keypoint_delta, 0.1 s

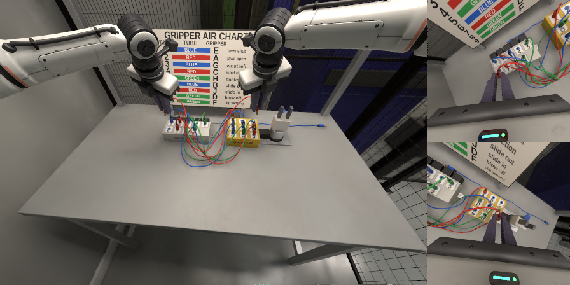R 154 311 468, 13 92 37, 94 -23 25, 13. L -175 317 467, -9 92 39, 88 25 -39, 13. Camera 1358, 0 73 68, 100 0 0

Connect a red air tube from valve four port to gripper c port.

R511511514502487525479496514 L526508510502488525522497511
